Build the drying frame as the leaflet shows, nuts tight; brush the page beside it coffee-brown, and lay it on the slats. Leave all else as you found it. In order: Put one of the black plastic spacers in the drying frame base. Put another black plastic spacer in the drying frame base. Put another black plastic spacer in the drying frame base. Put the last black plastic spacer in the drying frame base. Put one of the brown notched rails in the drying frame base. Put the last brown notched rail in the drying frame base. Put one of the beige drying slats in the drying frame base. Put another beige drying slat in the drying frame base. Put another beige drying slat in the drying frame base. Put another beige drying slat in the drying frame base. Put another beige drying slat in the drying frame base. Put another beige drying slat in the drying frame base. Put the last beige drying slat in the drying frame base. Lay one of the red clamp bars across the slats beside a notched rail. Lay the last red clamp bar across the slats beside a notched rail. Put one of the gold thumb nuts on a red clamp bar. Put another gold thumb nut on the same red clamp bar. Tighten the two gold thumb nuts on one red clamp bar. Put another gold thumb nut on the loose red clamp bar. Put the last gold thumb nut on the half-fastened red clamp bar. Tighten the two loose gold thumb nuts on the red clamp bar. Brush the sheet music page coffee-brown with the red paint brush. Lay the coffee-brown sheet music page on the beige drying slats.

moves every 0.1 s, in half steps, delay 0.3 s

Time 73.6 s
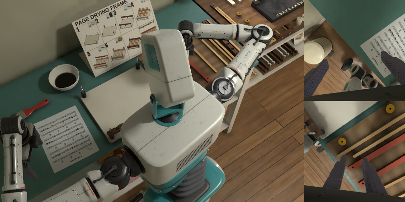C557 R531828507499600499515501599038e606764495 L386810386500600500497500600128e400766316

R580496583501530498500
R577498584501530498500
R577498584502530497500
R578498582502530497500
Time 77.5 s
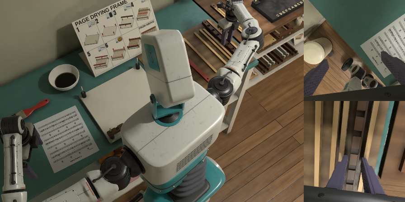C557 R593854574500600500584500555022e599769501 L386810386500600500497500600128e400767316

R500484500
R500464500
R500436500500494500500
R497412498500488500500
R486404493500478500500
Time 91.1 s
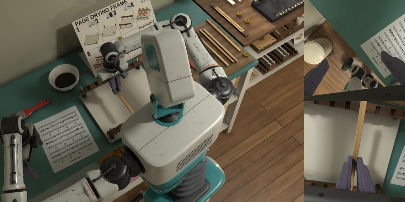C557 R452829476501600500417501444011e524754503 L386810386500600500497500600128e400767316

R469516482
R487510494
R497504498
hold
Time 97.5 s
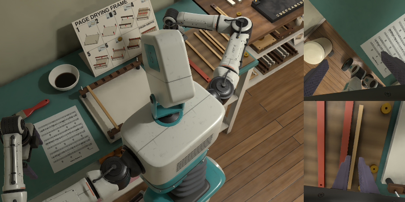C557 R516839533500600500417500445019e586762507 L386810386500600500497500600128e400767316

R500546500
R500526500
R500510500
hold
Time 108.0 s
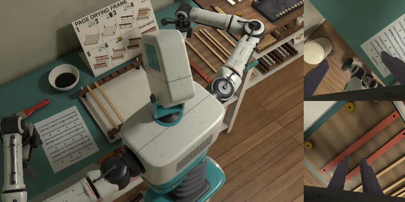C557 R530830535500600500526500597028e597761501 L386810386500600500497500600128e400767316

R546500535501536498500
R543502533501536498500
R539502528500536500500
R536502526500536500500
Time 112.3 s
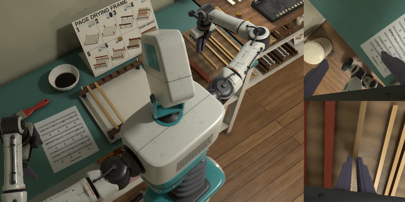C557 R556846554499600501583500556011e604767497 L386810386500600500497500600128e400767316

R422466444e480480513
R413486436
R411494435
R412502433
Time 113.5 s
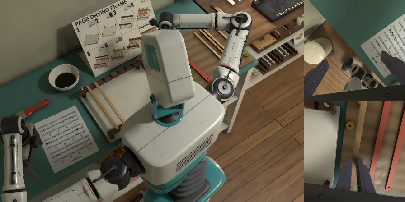C557 R508829518500600501583499556011e584755506 L386810386500600500497500600128e400767316

R411500435e406478505
R411500435e405484500
R411500435
R411498435
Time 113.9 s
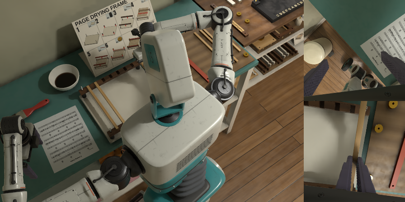C557 R489829503501600500583499556011e565751510 L386810386500600500497500600128e400767316

R411500435
R413504436
R420506440
R442510457
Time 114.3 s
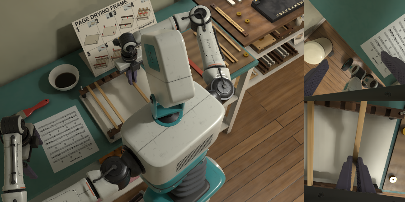C557 R470829488501600500583499556011e543749509 L386810386500600500497500600128e400767316

R466516475
R485512490
hold
hold
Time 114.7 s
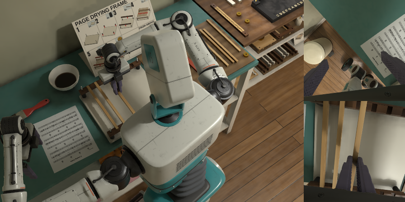C557 R455831477501600500583499556011e525750503 L386810386500600500497500600128e400767316

hold
hold
R500508500
R501520498500498500500
R503536499
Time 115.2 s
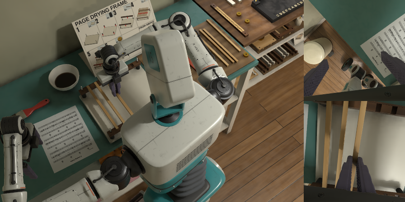C557 R454832476500600500583500556011e523751502 L386810386500600500497500600128e400767316

R503544499e494514501
R502538501
R500526500
R500520500
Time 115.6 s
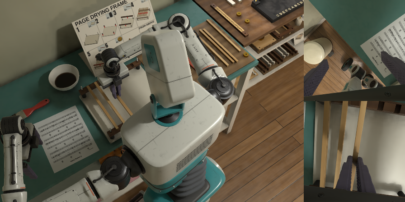C557 R454837476500600500583500556011e523753502 L386810386500600500497500600128e400767316

R500514500
R500510500
hold
hold
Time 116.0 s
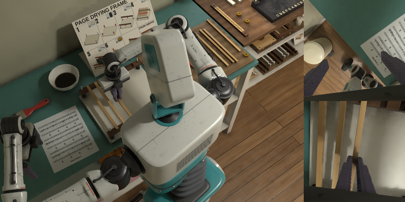C557 R454843476500600500583500556011e522755503 L386810386500600500497500600128e400767316

R500506500
hold
R498506499
R497506498
R495506497
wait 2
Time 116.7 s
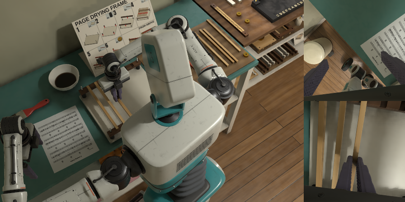C557 R454843476500600500583500556011e522755503 L386810385500600500497500600128e400767316

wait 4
R500506500
hold
R503506502
hold
R505506503
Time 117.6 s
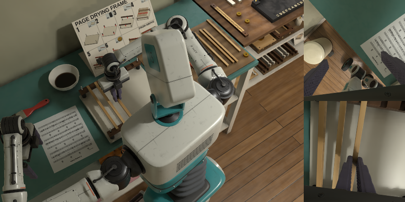C557 R454843476500600500583500556011e521755502 L386810386500600500497500600128e400767316

hold
hold
hold
hold
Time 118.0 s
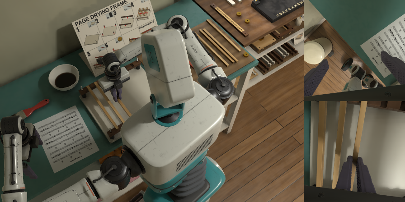C557 R454843476499600500583501556011e522755503 L386810385500600500497500600128e400767316

hold
R502504504
R499504504
R498506503
R497504501
R497500501
hold
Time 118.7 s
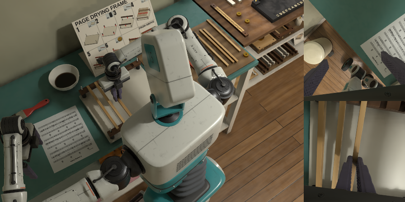C557 R454843477499600500583500556011e522755503 L386810386500600500497500600128e400767316

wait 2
R500502500
R500504500
R500504500498498499500
hold
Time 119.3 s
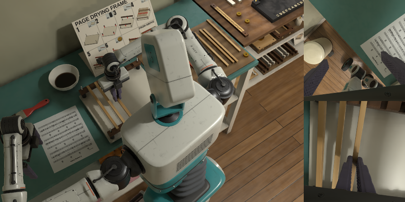C557 R454843477500600500583500556011e522755503 L386810386500600500497500600128e400767316

hold
R498502499500500500515
hold
hold
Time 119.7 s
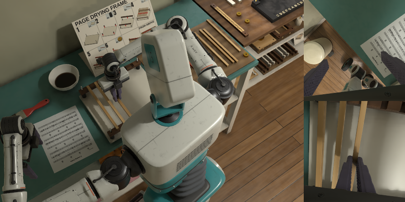C557 R454843477500600500582500557011e521756503 L386810386500600500497500600128e400767316

hold
hold
hold
R502484501
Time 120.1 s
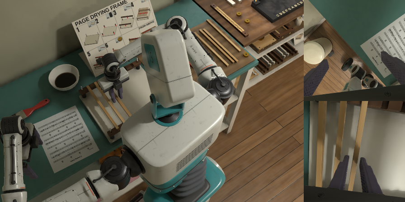C557 R453844477500600500582500557026e521756502 L386810386500600500497500600128e400767316

R502466504
R514444512500500500505
R532436524
R556452539
R576476552
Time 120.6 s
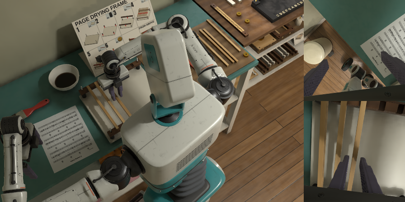C557 R454839477500600500582500557026e522754503 L386810386500600500497500600128e400767316

R584492562
R587498564498500499497
R588500562e595502512
R587500561501500498500
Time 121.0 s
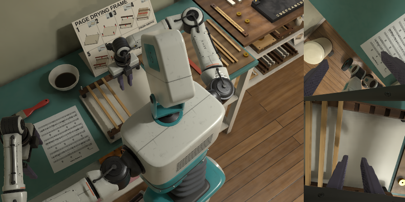C557 R467830487499600500582500557031e536749507 L386810386500600500497500600128e400767316

R587500561501500498507
R586500563
R586502563
R587502561
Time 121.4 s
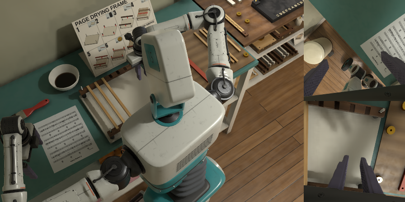C557 R486830501499600500582501557028e557750510 L386810386500600500497500600128e400767316

R588500562
R588500562e573512476
R586500563501502498500
R586500563
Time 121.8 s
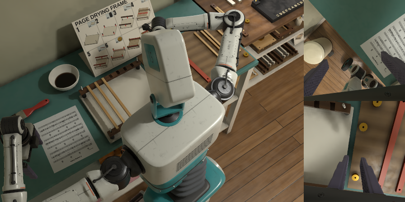C557 R505830515499600500582501557028e577755509 L386810386500600500497500600128e400767316

R586500563
R587500561
R587500561
R588500562
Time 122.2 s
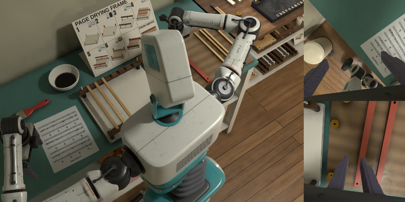C557 R523830529500600500583500556028e593759503 L386810386500600500497500600128e400767316

R586500563
R586500563
R586500563
R587500561
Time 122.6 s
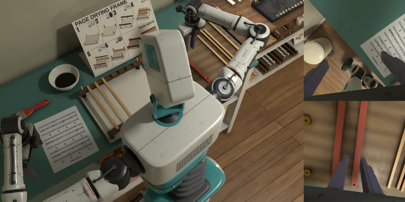C557 R542830542500600500583501556028e602763498 L386810386500600500497500600128e400767316

R585504560
R578506556
R555508543e493494503
R533512526e495494504
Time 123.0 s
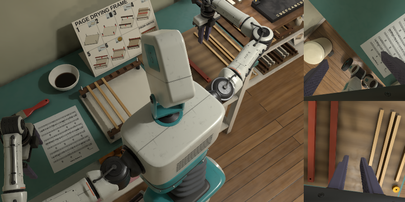C557 R561830556500600499583501556028e605765496 L386810386500600500497500600128e400767316

R514508512e497496501
hold
hold
hold
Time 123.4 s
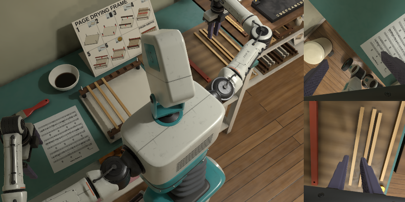C557 R572832564500600500583500556028e604764497 L386810386500600500497500600128e400766316

hold
hold
R499514502
R499532502
R502558501
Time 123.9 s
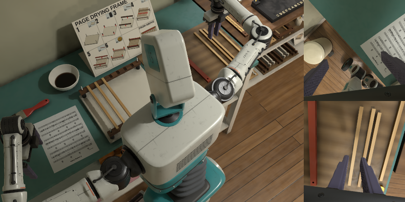C557 R572832564500600500583500556028e604764496 L386810386500600500497500600128e400767316

R502578501
R500582500
R500574500
R500556500
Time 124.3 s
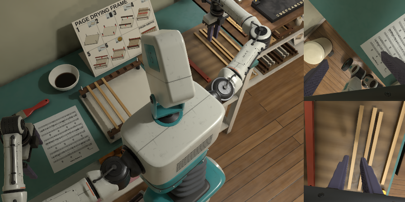C557 R572839564500600500583500556028e604765497 L386810386500600500497500600128e400767316

R500536500
R500518500
hold
hold
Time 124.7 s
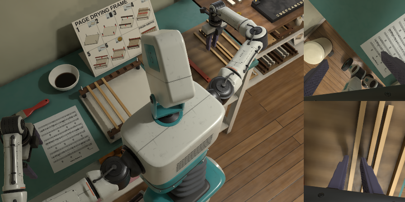C557 R572855564500600500583500556028e602767499 L386810386500600500497500600128e400767316

hold
hold
hold
R499498502
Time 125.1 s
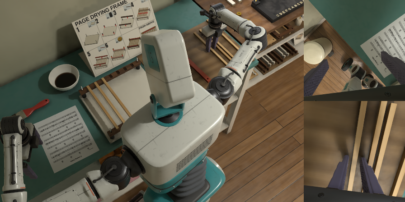C557 R572857564500600500583500556028e601768499 L386810386500600500497500600128e400767316

hold
hold
R500500500500502500500
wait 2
R500500500500500500479
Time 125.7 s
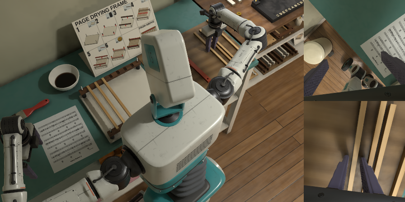C557 R572857565500600500583500556028e601768499 L386810386500600500497500600128e400767316

hold
hold
hold
hold
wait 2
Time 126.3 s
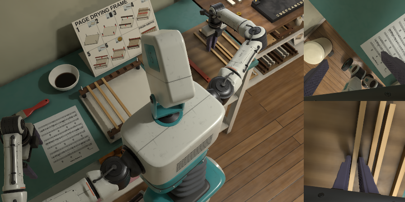C557 R572857565500600500583500555012e601768499 L386810386500600500497500600128e400767316

hold
R500484500
R500464500
R500434500
R497410498
R484402487
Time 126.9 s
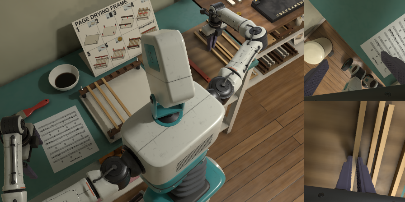C557 R572854565500600500583500555011e602768499 L386810386500600500497500600128e400767316

R469408475
R447434461498498499500
R425462446
R414484437e497492501
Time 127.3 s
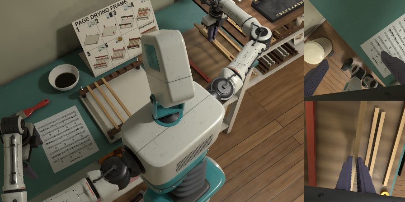C557 R569836563500600501583500555011e605766496 L386810386500600500497500600128e400767316

R413496436e492488505
R411502435e486488510
R411502435e479486515
R411502435
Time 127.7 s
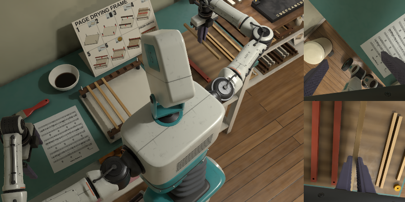C557 R554828551501600501583499556011e605764496 L386810386500600500497500600128e400767316

R413500436
R413500436
R411500435
R411500435
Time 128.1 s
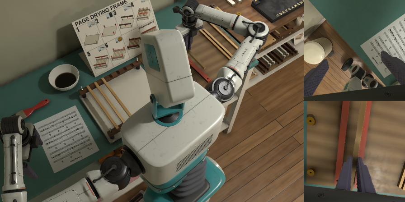C557 R535828537501600501583499556011e601761499 L386810386500600500497500600128e400767316

R413500436
R413500436e433472523
R412500438
R412498438
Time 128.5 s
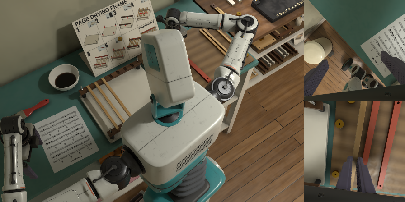C557 R516828522501600500583499556011e590758504 L386810386500600500497500600128e400767316

R413500436
R413500436
R413500436
R413498436e404482497
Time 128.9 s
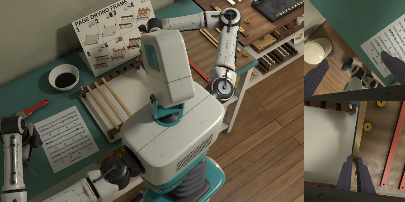C557 R497828508501600500583499556011e573752509 L386810386500600500497500600128e400767316

R413500436
R416502438
R420508443
R441512459
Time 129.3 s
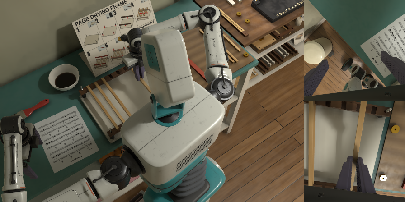C557 R478828494501600500583499556011e553749510 L386810386500600500497500600128e400767316

R466514475
R487510491501498503500
hold
hold
